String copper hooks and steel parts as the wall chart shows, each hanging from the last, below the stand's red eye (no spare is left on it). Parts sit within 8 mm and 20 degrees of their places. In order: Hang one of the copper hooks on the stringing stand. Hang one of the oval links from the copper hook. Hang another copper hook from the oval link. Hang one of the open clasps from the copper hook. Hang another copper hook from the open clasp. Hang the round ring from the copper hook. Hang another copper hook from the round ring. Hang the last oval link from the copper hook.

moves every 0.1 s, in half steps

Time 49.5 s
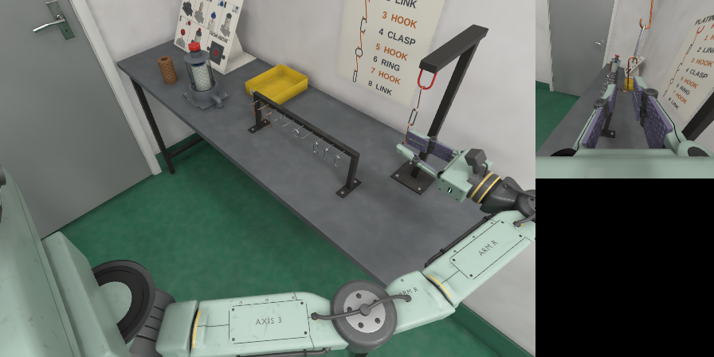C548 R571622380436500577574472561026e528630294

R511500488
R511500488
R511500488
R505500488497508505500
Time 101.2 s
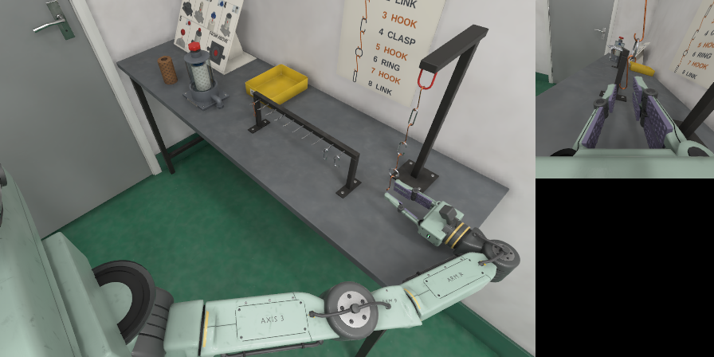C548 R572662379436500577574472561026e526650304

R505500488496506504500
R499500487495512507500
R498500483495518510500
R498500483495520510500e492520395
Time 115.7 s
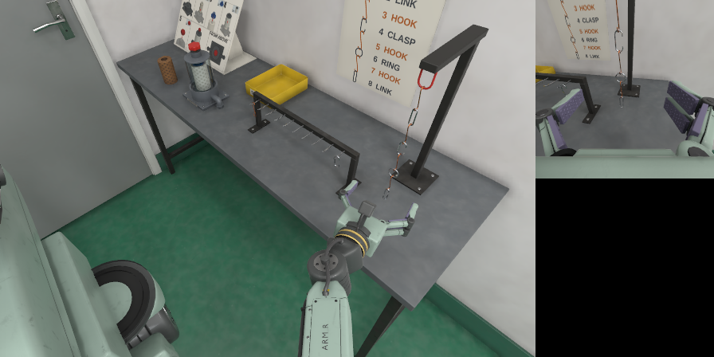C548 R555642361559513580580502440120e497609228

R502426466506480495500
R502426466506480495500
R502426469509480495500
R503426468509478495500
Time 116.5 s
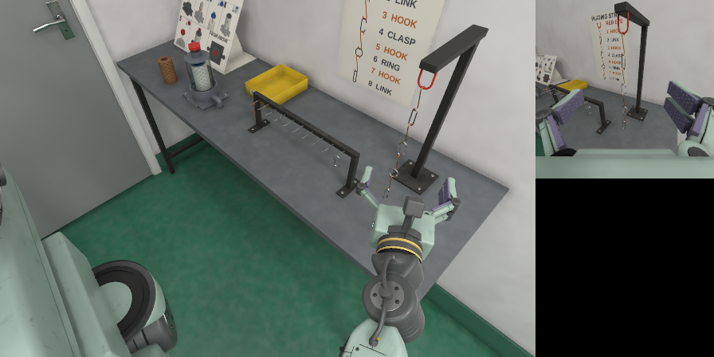C548 R556609347533501595595500467120e484618216

hold
R500500500501498499500
hold
hold
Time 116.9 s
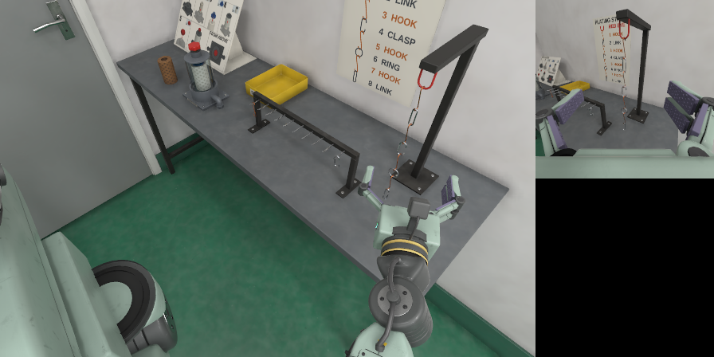C548 R556608346531500595595500469120e484620216

hold
hold
R500500503
hold
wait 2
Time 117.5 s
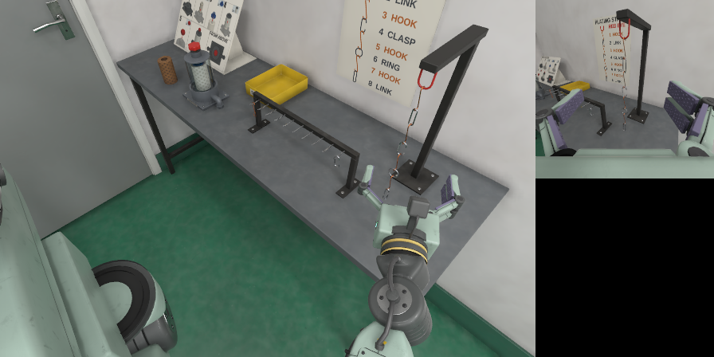C548 R556608347531500595595500469120e484619216

hold
hold
hold
hold
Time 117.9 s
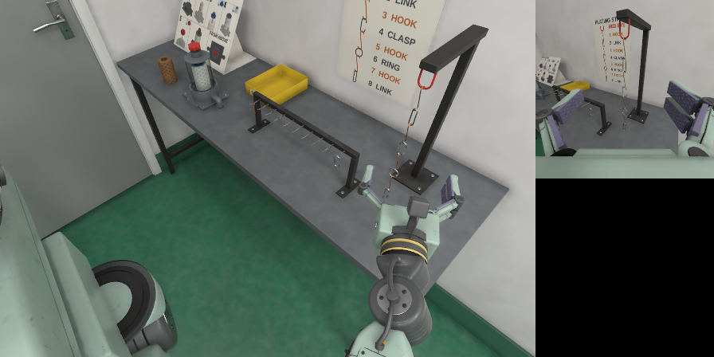C548 R556608347531500595595500469120e484619216

hold
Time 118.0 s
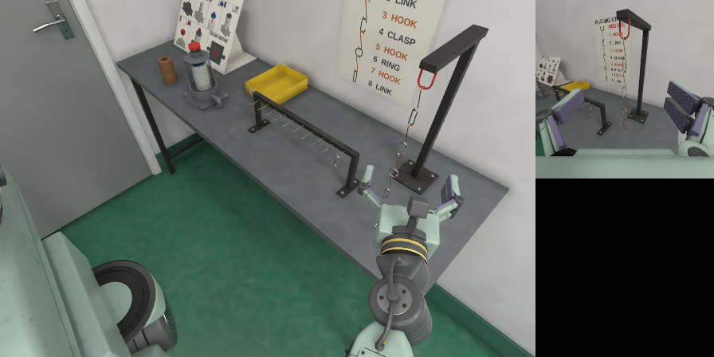C548 R556608347531500595595500469120e484619216

hold
hold
hold
hold
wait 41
done
